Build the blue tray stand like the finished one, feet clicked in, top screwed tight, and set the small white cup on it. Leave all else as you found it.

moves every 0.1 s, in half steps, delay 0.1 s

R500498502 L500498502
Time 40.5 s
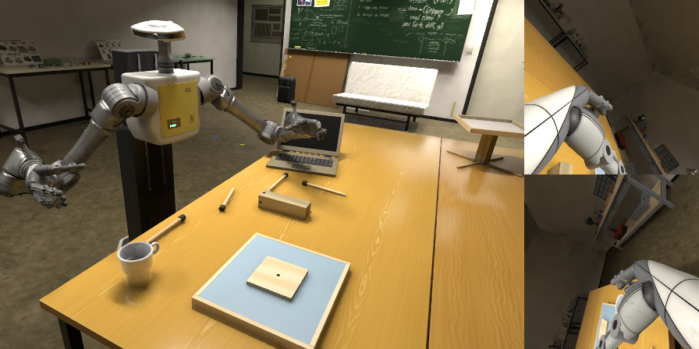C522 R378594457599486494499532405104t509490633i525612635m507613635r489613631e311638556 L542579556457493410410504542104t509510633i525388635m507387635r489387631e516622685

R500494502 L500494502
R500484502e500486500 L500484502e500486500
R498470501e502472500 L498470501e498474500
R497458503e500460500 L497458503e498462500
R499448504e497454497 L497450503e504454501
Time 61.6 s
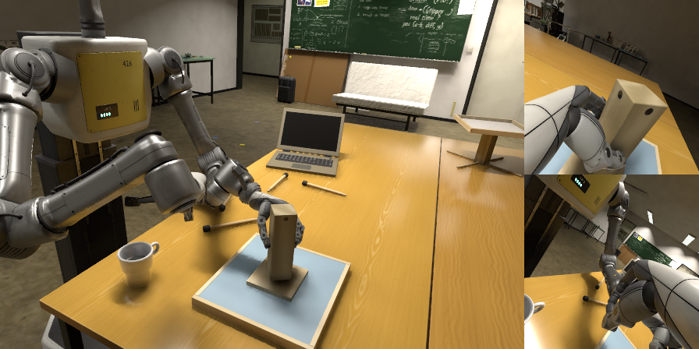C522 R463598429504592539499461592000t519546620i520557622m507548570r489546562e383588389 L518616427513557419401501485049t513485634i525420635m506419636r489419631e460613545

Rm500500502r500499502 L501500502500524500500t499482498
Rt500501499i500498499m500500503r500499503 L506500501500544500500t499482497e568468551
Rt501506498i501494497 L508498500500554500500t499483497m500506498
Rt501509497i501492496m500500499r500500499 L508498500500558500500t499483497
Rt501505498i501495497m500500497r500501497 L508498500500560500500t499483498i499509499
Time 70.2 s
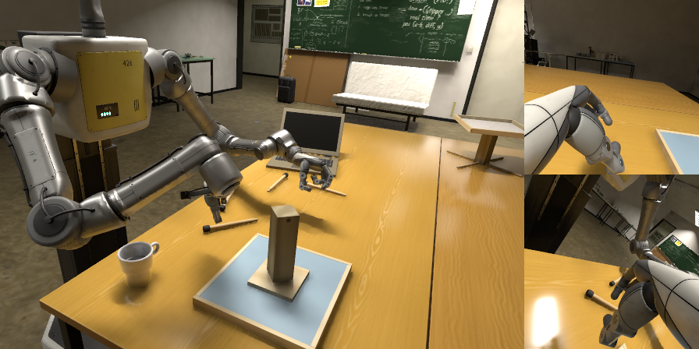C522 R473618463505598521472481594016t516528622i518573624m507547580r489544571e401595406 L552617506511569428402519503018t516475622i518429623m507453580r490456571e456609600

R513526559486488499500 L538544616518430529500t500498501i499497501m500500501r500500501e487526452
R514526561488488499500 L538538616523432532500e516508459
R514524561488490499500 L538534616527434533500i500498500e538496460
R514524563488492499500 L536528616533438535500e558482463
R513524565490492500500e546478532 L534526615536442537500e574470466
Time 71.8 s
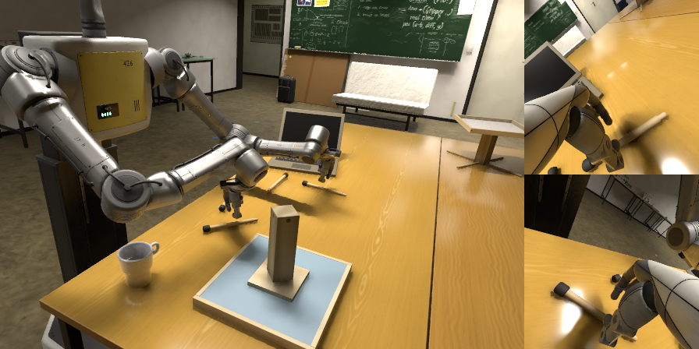C522 R482637497500600500456500590016t516528622i518573624m507547580r489544571e424589427 L572637574500600500449500414015t516471623i518427623m507453580r489456572e477601583

R497498497 L495498497
hold
L497496497
hold
hold
R496512499 L498510500500498500500
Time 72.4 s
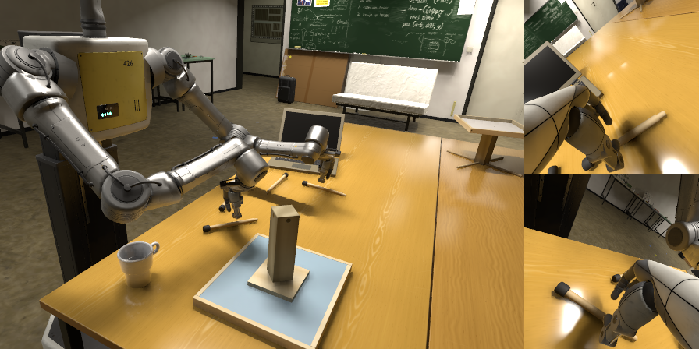C522 R482637496500600500456500590016t516528622i518573624m507547580r489544571e424589427 L572637574500600500449500414015t516471623i518427623m507453580r489456572e476601583

R496524499 L496522499
R498532500 L496530499
R498532500t500502500i500498500 L498532501t501498500i500501500
R496530501i500497499 L498530500
R496526499t500505499i500494498m500500498r500500498 L496526499t500494499i500505499m500500498r500500498
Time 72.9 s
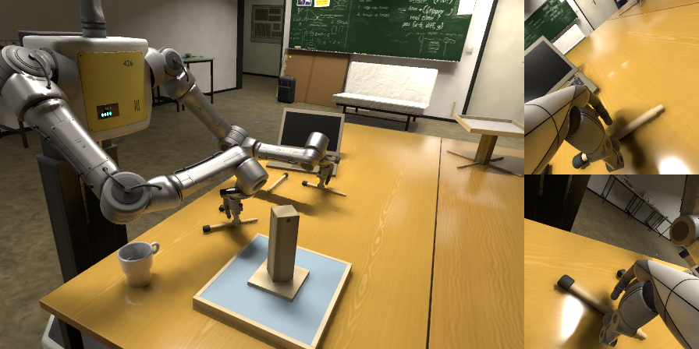C522 R482644496500600500456500590015t516529622i518573624m507547580r489544571e423591429 L572644574500600500450500414015t516471623i518427623m507453580r489456572e475602582

R498520500t500501500i500499500m500500501r500499500 L496518499t500499500i500502500m499500500r500501500
R498512500m500500501r500500501 L498510500t500496499i500503499m499500500r500500499
Rr500500501 L498502500t500502500i500499501m500500501r500500501
hold
Rt500501500i500498500 Lt500499501i500501501
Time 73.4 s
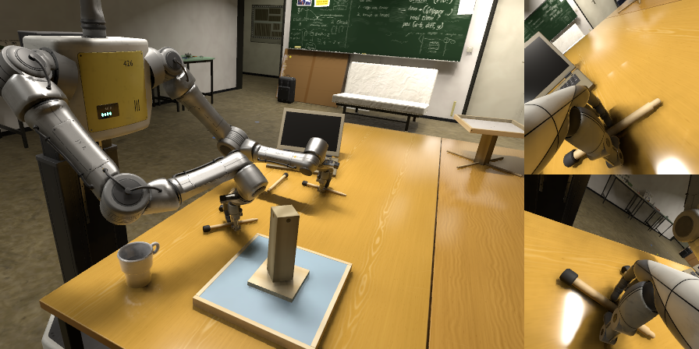C522 R482648497500600500456500590011t516531622i518570624m507547580r489543571e423592430 L572649574500600500450500414009t517467622i518430623m506453579r489457571e475603581

Rt501505500i501495500 Lt500496500i500504500
L498498500t501495500i501505500
Rt501505500i501495500 Lt501495500i501505500
Rt501505500i500495500 Lt501495500i501505500
Rt501505500i500495500 Lt501495500i500505500
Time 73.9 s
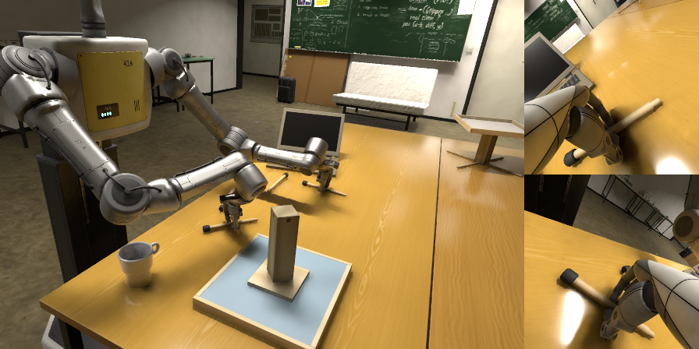C522 R482648497500600500456500590004t517536622i519565624m507547580r489543571e423592430 L572649574500600500450500414004t517463622i519434624m507453580r489457571e475603581

Rt500501499i500498499 Lt500498499i500503499
Rt500505498i501494497m500500498r500500498 Lt501494497i501506496m500500498r500500497
Rt501509496i502490494m500500496r500500497 Lt501490496i502510495m500500496
Rt501510497r500500497 Lt501490496r500500497
Rt501511497i502490496m500500497r500500497 Lt500490497m500500497r500500497
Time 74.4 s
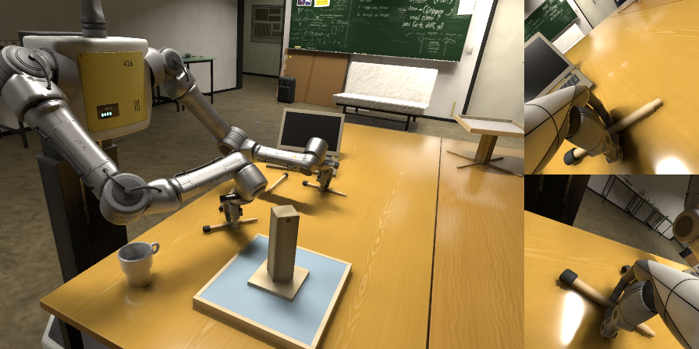C522 R482649497500600500456500590001t518538622i519563623m507547577r489543569e423592430 L572649574500600500450500414000t518461622i519436623m507453577r489457569e475603581

Rt500510497i501491496m500500497r500500497 Lt501490497i501510496m500500497r500500497
Rt501510497m500500497r500500497 Lt501490497m500500497r500500497
Rt500509497i501490495m500500497r500501497 Lt500490497m500500497r500499497
Rt501509496m500500497r500501497 Lt501490496m500500497r500499497
R499496498t501510496m500500497r500501497 L499494498500502500500t501490496i502510495m500500497r500499497
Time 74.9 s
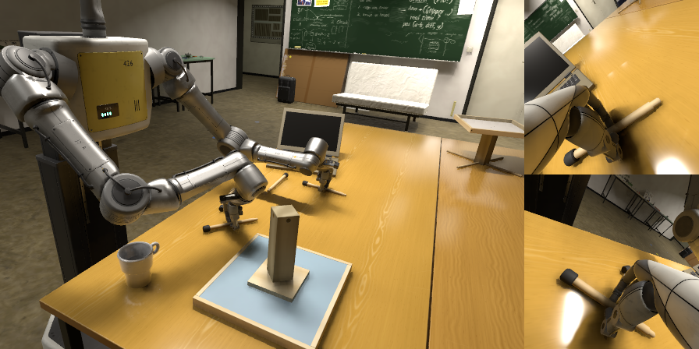C522 R482648497500600500456500590001t518538622i519563623m507547573r489544564e423592430 L572649574500600500450500414000t518461622i519436623m507453572r489456564e475603581

R498482493t500510497m500500497r500501497 L497480485501506504500t501490496m500499497
R497466485499502498500t500509497m500501497 L498462467502514509500t500490497r500499498
R498462465499502496500t500509497r500501499 L497454427499534512500t501490497m500499498
R498464448499502496500t500509497r500502499 L493458393497554514500t501490497m500499499r500498499e518488486
R498468438499504496500t500509497 L488462376493566511500t501490496
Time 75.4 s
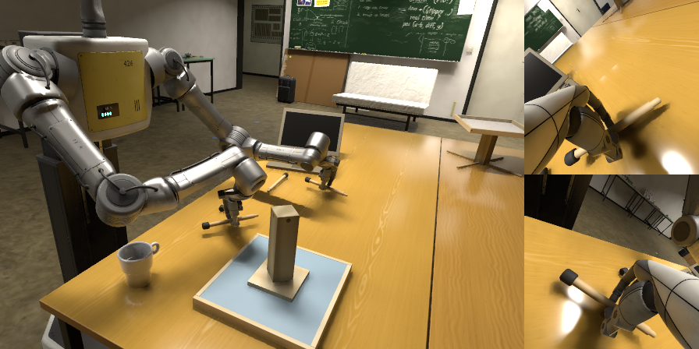C522 R482642491502600499457502590001t518538622i519563623m507548568r489546561e422591426 L571642563493600501435496424001t518461622i519436623m507452568r489454561e477602579

R497468436501506496500t500509497 L485462375486570505500t500490496
R495468433500506498500t500509497 L480462376480570499500t500490497
R496464431499506498500t500509497 L478462376477570494500t500491497
R496462431499506498500t500509497 L480460378473568492500t500490497e499500504
R496460431500506498500t500509497 L480458378469568491500t500490497
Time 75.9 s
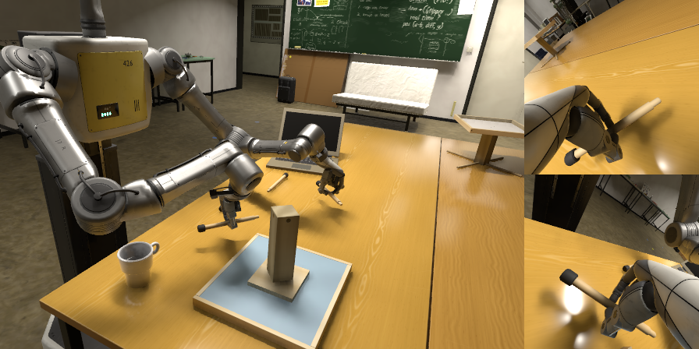C522 R482633474506600499462503592001t518538622i519563623m507548568r489547560e416588413 L567632530491599493403489479001t518461622i519436623m507451568r489453560e477602577

R496458429500504500500t500509497 L479456382468566486500t500490497
R496456429500504500500t500509497 L477454381467564484500t500490496
R497454427500506500500t500509497 L477454381465562481500t500490496
R495452427502506500500t500509497 L479452382466560480500t500490496
R495450427501506502500t500509497 L479450382467558476500t500491497
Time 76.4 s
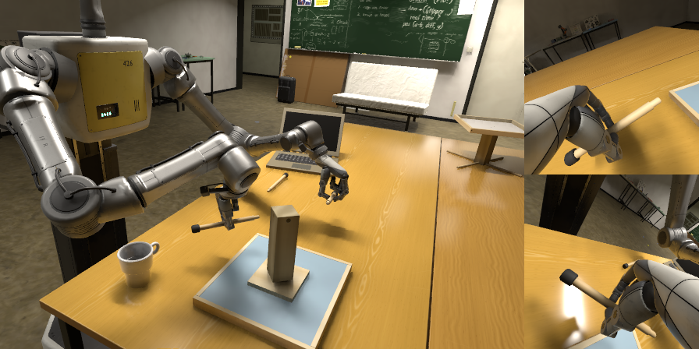C522 R481623457507600499466503594001t518538622i519563623m507548568r489547560e411582401 L563622500493596474406502533001t518461622i519436623m507451568r489453560e478601577

R495448427500506502500t500509497 L481450382467556474500t500491497
R497448425500506502500t500509497 L481450382470554472500t500491497
R497448425t500509497 L483448383471552468500t500490497
R497448425501504502500t500509497 L483448383473546465500t500490497
R499446426501504502500t500509497 L483448383476542463500t500490497
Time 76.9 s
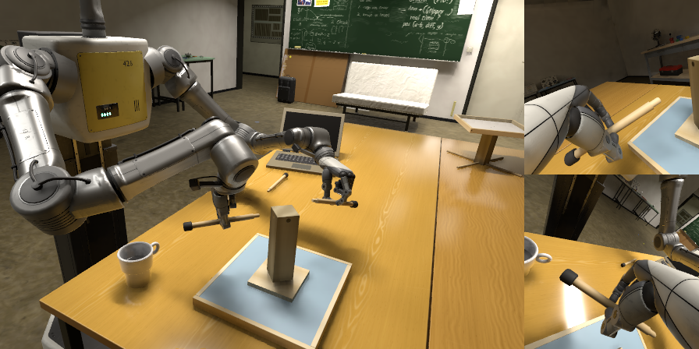C522 R481609435506600500471502596001t518538622i519563623m507548568r489547560e407573390 L557608465497587450442539572001t518461622i519436623m507451568r489453560e484596570

R504446425501504504500t499509497 L481448382479534460500t500490496
R509450428501504504500t499509497e510436474 L480452386484526457500t500490496
R516468448499502504500t499509497e518442484 L474468410488514464500t500490497
R522484470499502504500t499509497e526466502 L473484440491504475500t500491497
R514494491t499509497 L482496471t500491497
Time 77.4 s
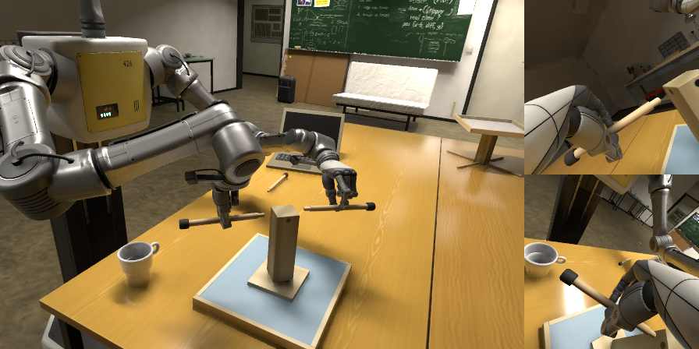C522 R483598418503600501474500597001t518538622i519563623m507548568r489547560e407560383 L553598436512578438478562575001t518461622i519436623m507451568r489453560e489591555

Rt499509497 L494496492497498497500t500490497
Rt499509497 Lt500490497
Rt499509497 Lt500490497
Rt499509497 Lt500490496
Rt499509497 Lt500490496
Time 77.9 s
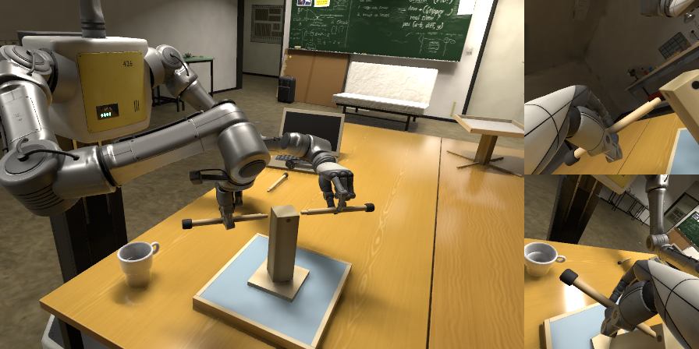C522 R485597417502600501475500597001t518538622i519563623m507548568r489547560e409559384 L551597434514577437479564574001t518461622i519436623m507451568r489453560e487593552

Rt499509497 L499498504t500490496
R500500502t499509497 L499500504t500491497
Rt499509497 Lt500491497
Rt499509497 Lt500491497
Rt499509497 Lt500491497
Rt499509497 Lt500491497
R503496505t499509497 L492496500500500498500t500491497
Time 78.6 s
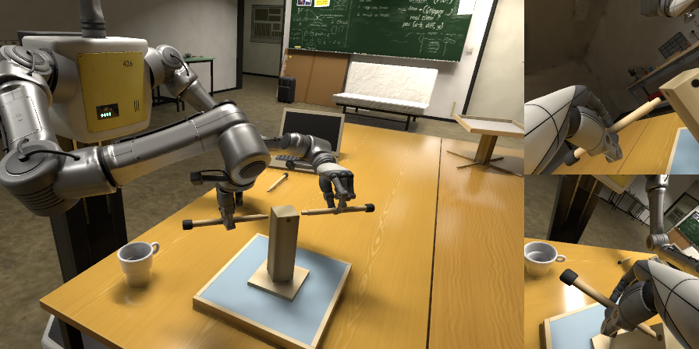C522 R485598417502600501475500597001t518538622i519563623m507548568r489547560e409559384 L552598434514577437479564574001t518461622i519436623m507451568r489453560e487593552

R510494509500498502500t499509497 L482494498t500491497
R516496510t499509497 L478494497500498498500t500491497
R517498508t499509497 L482496498t499491497
R513498505t498509497 L482498498t499491497
R511498505t498509497 L482498496t499491497
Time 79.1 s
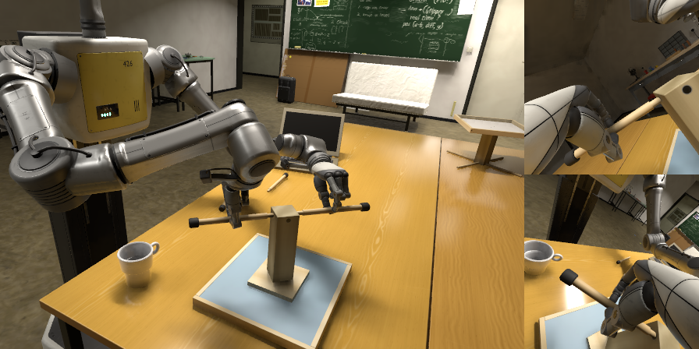C522 R488597418501600501474500596001t518538622i519563623m507548568r489547560e413558387 L548597434516577438479564574001t518461622i519436623m507451568r489453560e485595552

R513498505t498509497 L482498496t499491497
R515498506t498509497 L480498497t499491497
R513496505t498509497 L482498498t499491497
R509496504498500500500t498509497 L488498497t499491497
Rt498509497 L492496498t499491497
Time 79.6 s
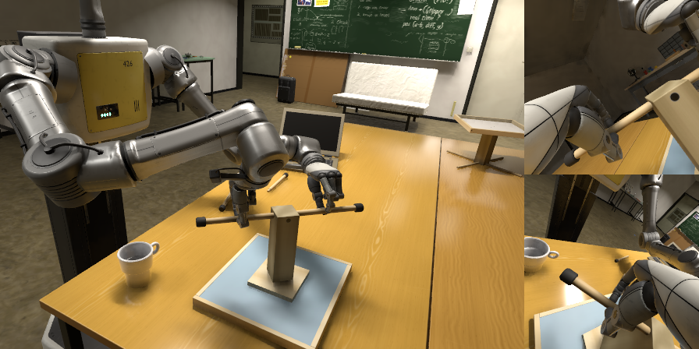C522 R492597419501600500474500596001t518538622i519563623m507548568r489547560e416557389 L544597433516577438479564574001t518461622i519436623m507451568r489453560e482597551

R503496505t498509497i502490495 Lt499491497
R499496504t498509497 L496498501t499490497
R493496502t498509497 L501498502t499490497
R492498500t498510497 L503498503t499491497
R494498501t498510496 Lt499491497
Rt498510496 Lt499491497
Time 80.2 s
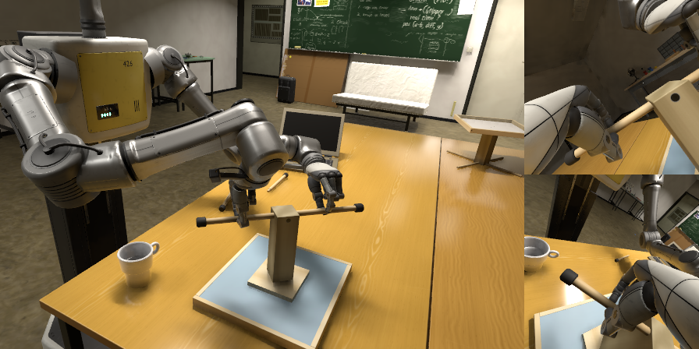C522 R492597419501600500474500596001t518538622i519563623m507548568r489547560e416557389 L544597432516577438479564574001t518461622i519436623m507451568r489453560e483597551

Rt498510496 Lt499491497
Rt498510497 Lt499491497
Rt499505499i501495498 Lt499495499i501505498
Rt500500499i500499500 Lt500500501i500501500
Rt500499500i500501500 Lt500501500i500499500
hold
Rt500499500i500501500 Lt500501499i500500499
Ri500501500 Li500499499
Rt500498499i500502499 Lt500503500i500498500
Rt500499500 Li500498500
Ri500502500m500499502r500499502 Lm500500501
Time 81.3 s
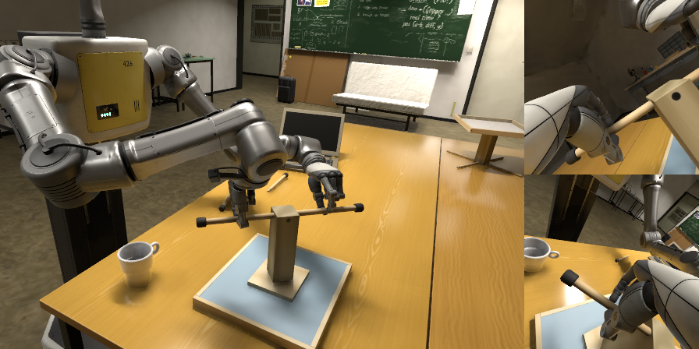C522 R492597419501600500474500596006t517535622i519566623m507548568r489547560e416557389 L545597433516577438479564574006t517464622i519433623m507451568r489453560e483597551

Rm500499506r500497506 Lt500502500m500501506r500502505
R497488503t499496500i499505500m500498508r500497507 L495494513t499504500i499497500m500502508
R496470507t499495500i499505500m500499507r500498507e509478498 L492486535t499505500i499496500m500502508r500501506
R494460523501506502500t499496500i499503500m500500506r500499505e506472493 L488488569502498500500i499497500m500500506r500501506
R489460547501514504500t500497500i500502500 L482502603504492501500t500503500i500498500
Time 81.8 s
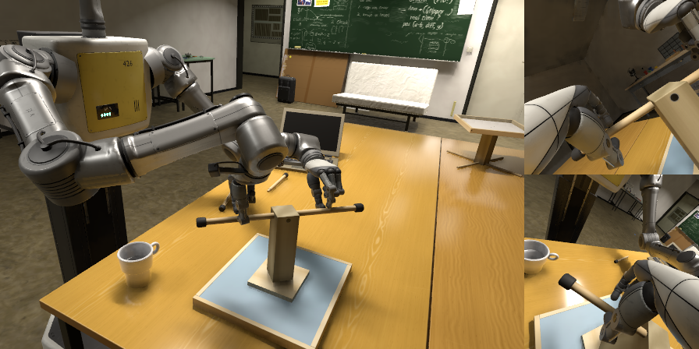C522 R491594420501600500474500597012t516531622i518571623m507546577r489543568e416555388 L544596438516577438479564574012t516469622i518429623m507454577r489455567e483598554

R484476574499530504500r500500502 L478518618507484504500i500499500m500499502r500501503
R482502603499548504500 L477528616512478509500
R478526616500560502500 L478534602518472512500m500500501e441540541
R478542618500566502500 L482532584519470515500r500500501e446534520
R478548616500568500500 L485528572519470517500e457526508
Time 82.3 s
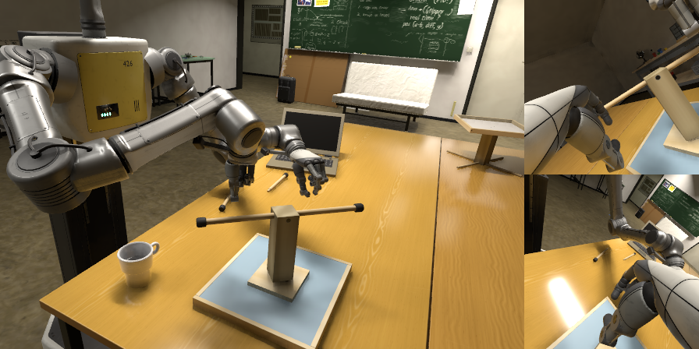C522 R487593444497600498513502599015t516529622i518573623m507547580r489543571e412559386 L539602467521584450461555574015t516471622i518427623m507453580r489456571e471608573

R479550612500566498500 L486526567519472515500
R479552614500564498500e488584542 L486526567519474515500
R478554616500564498500e497596563 L485524572519474517500
R479556621499564498500e503602583 L487524581519472517500
R481556623499564498500 L485526589519474515500
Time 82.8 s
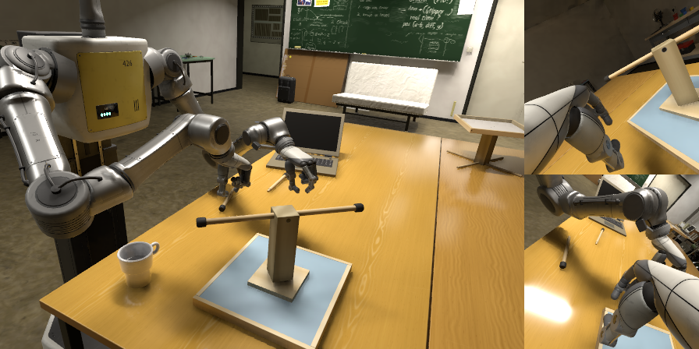C522 R483607474495600499567504575015t516529622i518573623m507547580r489543571e408578395 L536610486519593469436536568015t516471622i518427623m507453580r489456571e461613577

R481554623499564498500 L484526601519476515500
R481552623497562495500 L483528613517476514500
R482548619497558495500 L483530621517478514500
R484544611497550497500 L483530623515480514500
R487538600497544497500 L484528626513484513500
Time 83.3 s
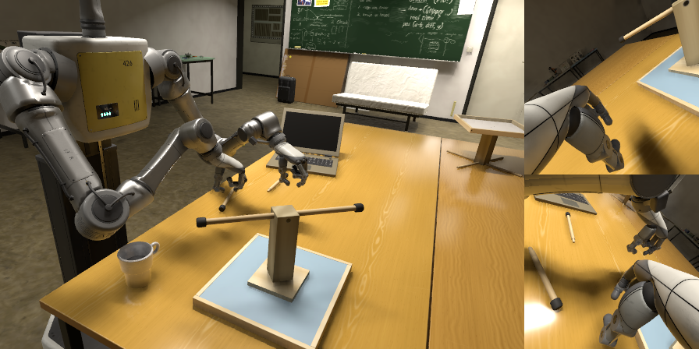C522 R479621505496600501596503528015t516529622i518573623m507547580r489543571e410601426 L532617516511598486419517556015t516471622i518427623m507453580r489456571e452614590

R486534591497538497500e506524604 L484528626512486511500
R486530583499532498500e521502577 L484528626510488509500
R488526577499528498500e536482558 L482528625510490509500
R492522570499524496500e544472548 L484530626509492506500
R492520566499520498500e545468544 L484530628507494506500
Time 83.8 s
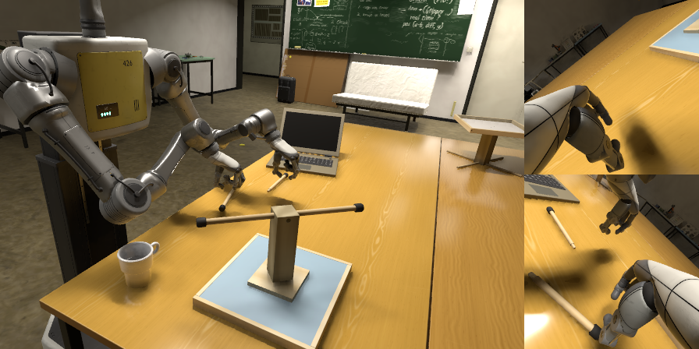C522 R476629528498600500600502497015t516529622i518573623m507547580r489543571e415605450 L528625550504600496412505548015t516471622i518427623m507453580r489456571e440611610

R491520562500516498500e539470544 L484532628505496505500
R491520555500512498500e531472542 L485534624505496503500
R492520543500508498500e525476533 L487534606
R495520528e524476520 L490532578504498501500
R497516514500502500500e519480509 L494524544
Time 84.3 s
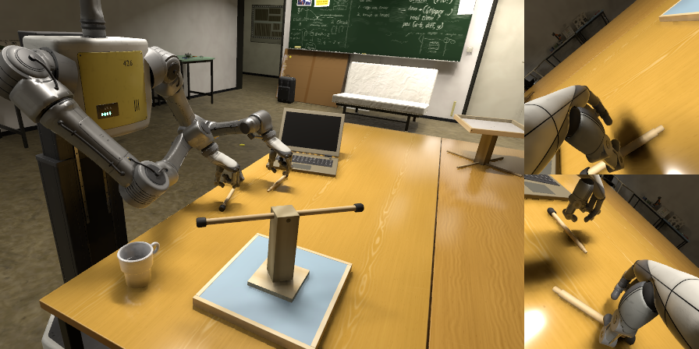C522 R475635543500600499599500485015t516529622i518573623m507547580r489543571e424597461 L525635582501600499411501545015t516471622i518427623m507453580r489456571e425603627

R497508503502502500500e509490504 L496510516
R498500501
L498496500500500500500
L498498500
hold
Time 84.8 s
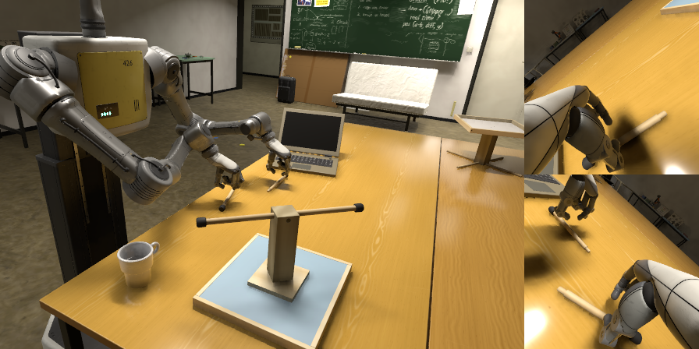C522 R475637544500600500599500484015t516529622i518573623m507547580r489543571e427595462 L524637585500600500411500545015t516471622i518427623m507453580r489456571e422601629

hold
R499498498
R497498495 L497496495
hold
hold
hold
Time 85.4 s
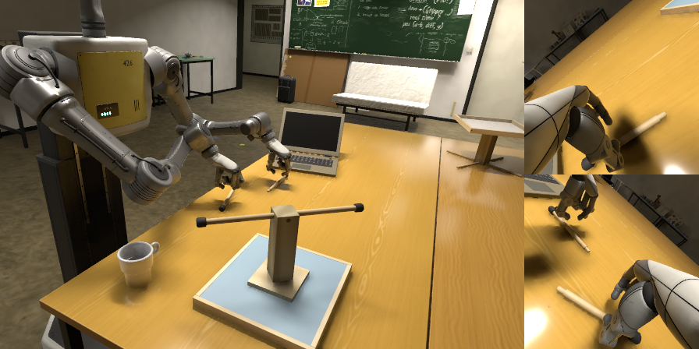C522 R475637543500600500599500484015t516529622i518573623m507547580r489543571e426595462 L524637585500600500411500545015t516471622i518427623m507453580r489456571e422602629

R498510500e511490498 L498508500
R496522499e517482496 L496522499
R498530500e511488496 L496532499
R498534500t500501500i500499500 L498534500t500498500i500501500
R496532499 L498530500i500502500
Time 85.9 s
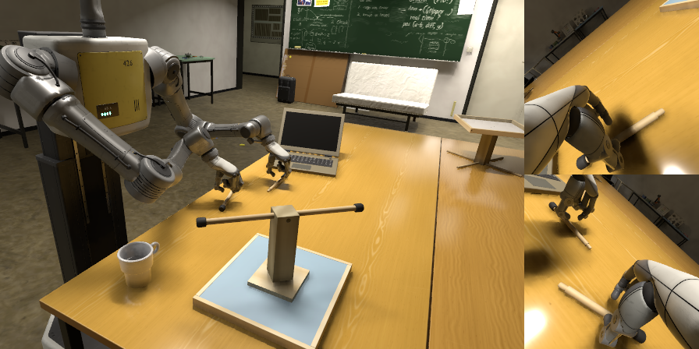C522 R475641543500600500599500484015t516529622i518573623m507547580r489543571e428593461 L524642585500600500411500545015t516471622i518427623m507453580r489456571e421603627

R496526499t500504499i500496499m500500499r500500499 L499524498t500495499i500505499m500500498r500500498
R499518498t500502500i500498500m500500501r500500501 L496518499t500499500i499500500m500500501r500501500
R499512498t500503500i500498500m500501500r500500499 L498510500t500496499i500503499m500500499r500500499
R498504500t500500501i500500501m500501501r500500501 L498504500t500501501i500500501m500500501r500500501
hold
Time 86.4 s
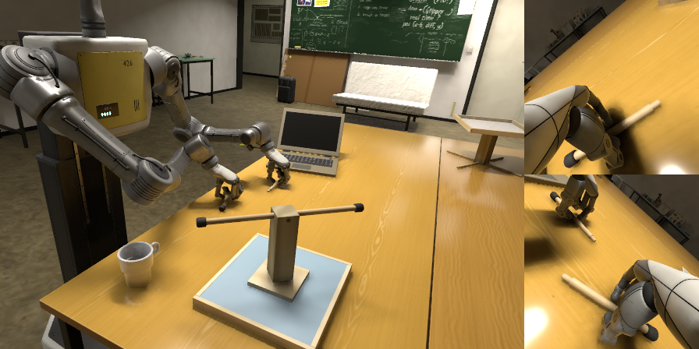C522 R474648543500600500599500484011t517532622i518570623m507547580r489543571e427595461 L524648585500600500411500545010t517468622i518430623m507453580r489457571e420605626

hold
Rt500502500i500499500 Lt500498500i500502500
Rt501505500i501495500 Lt501494500i501505500
Rt501505500 Li501505500
Rt501505500i500495500 Lt501495500i501505500
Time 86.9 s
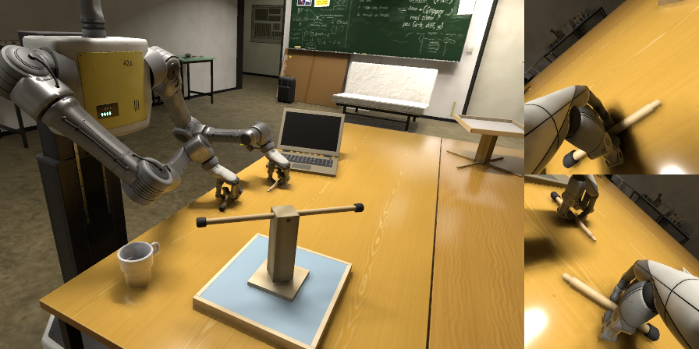C522 R474648543500600500599500484007t517535622i519568624m507547580r489543572e427595461 L524648585500600500411500545006t517465623i519433624m507453580r489456571e420605625

Rt501505500i500495500 Lt501494500i500505500
Rt501505500i500495500 Lt500498499i500502499
Rt500503499i500497499r500500499 Lt501494498i501506497m500500498r500500498
Rt500506497i501494496m500500497r500500497 Lt501491496i502510495m500500496r500500497
Rt501510495i502490494 Lt501489496i502511495r500500497
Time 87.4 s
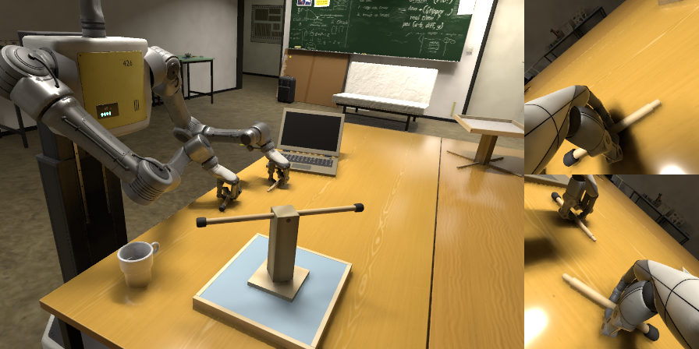C522 R474648543500600500599500484002t518538623i518564624m507547580r489543571e427595461 L524648585500600500411500545001t518462622i519436624m507453579r489456570e420605625

Rt501511496m500500496r500500497 Lt501489496m500500497r500500497
Rt501511497i502490496m500500497r500500497 Lt501489496m500500497r500500497
Rt501510497m500500497r500500497 Lt501489496m500500497r500500497
Rt501510496m500500497r500500497 Lt501489496m500500497r500500497
Rt501510496m500500497r500501497 Lt501489496m500500497r500499497
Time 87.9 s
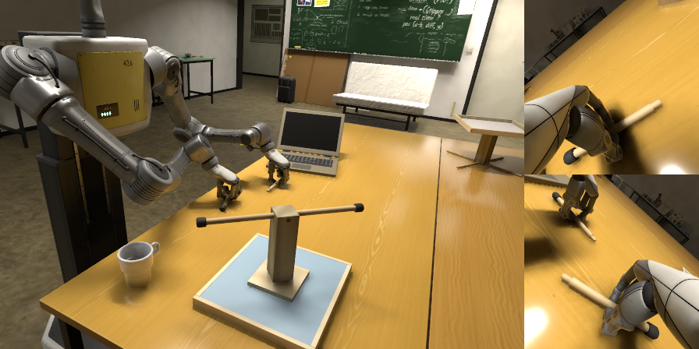C522 R474648543500600500599500484000t518539622i519564623m507548574r489543566e427595461 L524648585500600500411500545000t518461622i519437624m507453573r489456565e420605625

Rt501510496m500500497r500501497 Lt501489496m500500497r500499497
R499494498t500510496m500500497r500501497 L498496500t501489496m500500497
R500476492500498502500t500510496m500500497e513488491 L497484495500502502500t501489496m500499497r500499498
R503452480500498508500t500510496m500500497r500501498e531466474 L498472489501502502500t501489496
R511426453503496515500t500510496m500501498e559424442 L500466475501502504500t501489496m500499499r499499499e524500495
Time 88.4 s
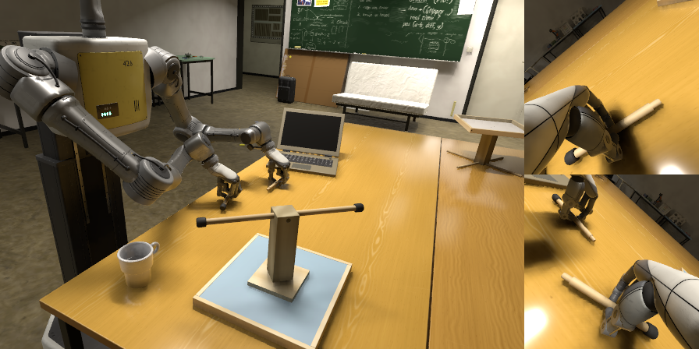C522 R475645542498600500599502485000t518539622i519564623m507548569r489545562e428594460 L524647584499600500411499546000t518461622i519437624m507452568r489455561e420604626

R517408430505494522500t500510496r500502499e579382412 L498468458501504506500t501489496r499499499
R521402412505492524500t500510497e574364398 L498470446501502506500t501489496
R522404407505492522500t500510497e543388397 L496474439t501489496
R524410401506492520500t501510496e512422398 L495474435t501489496
R524416399506490518500t501510496e493440400 L494472431500498500500t501489496
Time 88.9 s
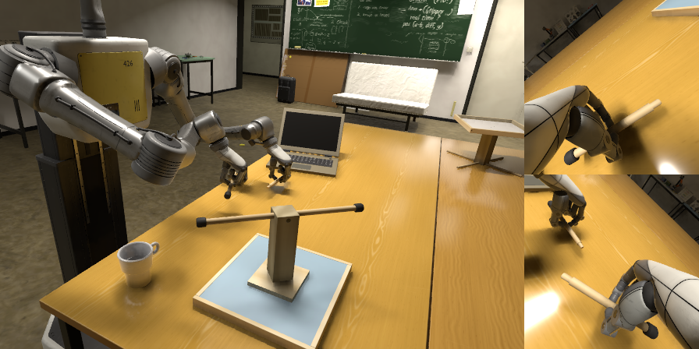C522 R479622522481598504598519491001t518539622i519563623m507549568r489547560e442568438 L523640572495600501412495547001t518461622i519437624m507452568r488454560e427606623

R527420393505490514500t501510496e480454403 L493472426498496500500t501489496
R528424392506492510500t501510496e471462407 L491472424499494498500t501489496
R528430390507492506500t501510496 L490472420499492494500t501489496
R528434390507492504500t501510496 L491470418500492492500t501489496
R531438386506492499500t501510497 L489466415500490492500t501489496
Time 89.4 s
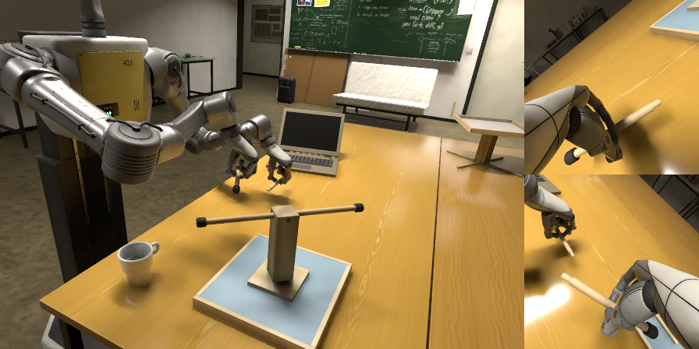C522 R486603494472596508596528501001t518539622i519564623m507549568r489547560e436556412 L522633552498600500409499542001t518461622i519437624m507452568r488454560e433612611

R531440386507492498500t501510497 L488466413498488491500t501489496
R532446384508494494500t501510496 L488464411499488487500t501489497
R532450382506494491500t501510496 L487464408499486485500t501489497
R533454380507494487500 L485462406499484485500t501490496
R535456381508494483500 L484460404497484485500t501490496
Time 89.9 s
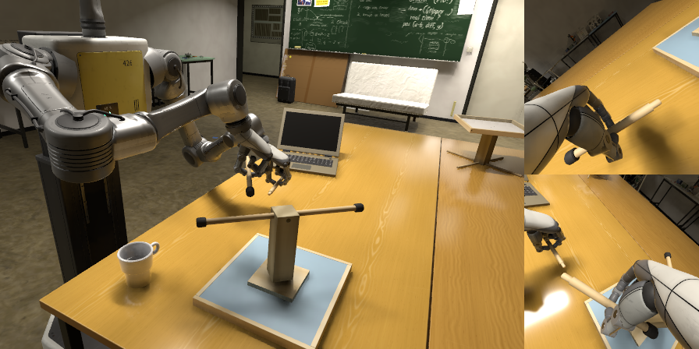C522 R496588464476596512597523509001t518539622i519564623m507549568r489547560e423546392 L520624528509600499405509531001t518461622i519436624m507452568r488454560e437619592

R535464379507496481500 L484458402498484483500t501490496
R537468379505496479500 L483458399499482479500t501490497
R537474377506496475500e441496461 L481456397499480477500t501490497e529500414
R539482378505496468500e442506466 L481456397497478477500t501490497e543492424
R541492380504498464500 L481456399498476475500t501490496e533488411
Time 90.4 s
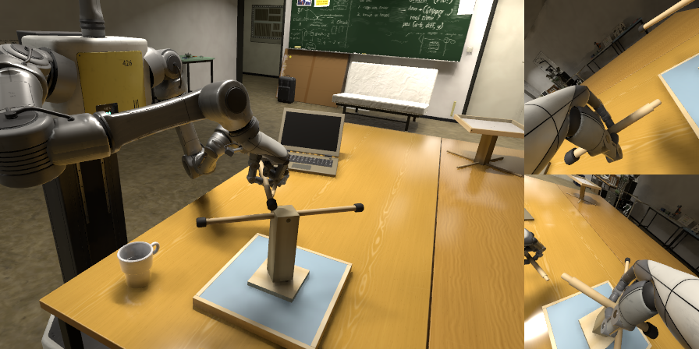C522 R507580431495598518599503515001t518539622i519564623m507549568r489547560e408543379 L516612501527596501405527514001t518461622i519436624m507452568r488454560e441622568

R542500383505498460500 L479456396498474473500t501490496e516486397
R542514383503498453500 L478454394497474470500t501490496e510482391
R545532387500498447500 L478456394495474468500t501490497e509476393
R546554402498500440500 L475460397496472466500t501490497e512470396
R543572422496502437500 L478466404495472468500t501490497e532458409
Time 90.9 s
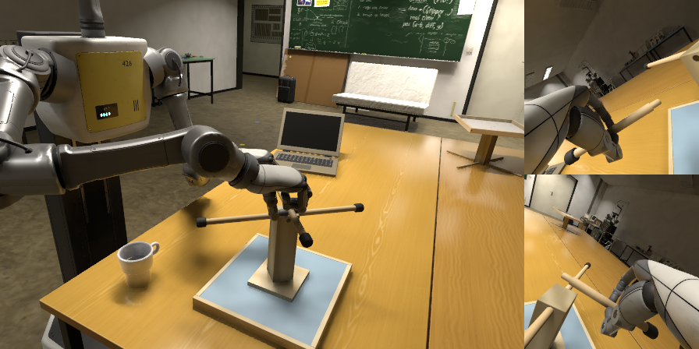C522 R519582403529594521593468517001t518539622i519564623m507549568r489547560e394551374 L512602476548587506413549492001t518461622i519436624m507452568r488454560e446618541

R530574460496504450500 L485482424496480474500t501490496e544458435
R516558494496506466500 L495496452497488485500t501490496e538466462
R505532512498504483500 L500502482t501490496e521482480
R499510512 Lt501490497
R498500510500500498500 L500498502500502500500t501490497
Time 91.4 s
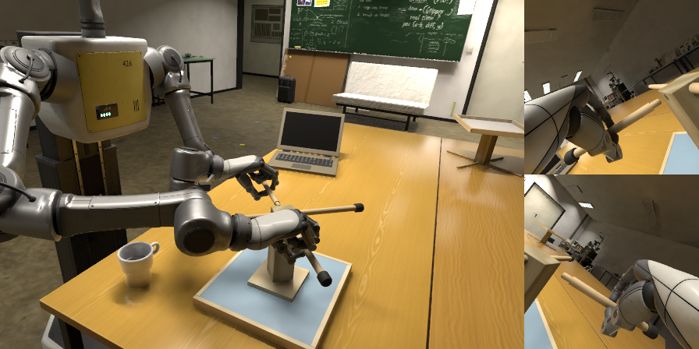C522 R527597392561577517575436517001t518539622i519564623m507549568r489547560e390569379 L510597459563577514427564477001t518461622i519436624m507452568r488454560e454609526

Lt501490497
Lt501490496
Lt501490496
Lt501490496
R499496506 L499498506t501490497
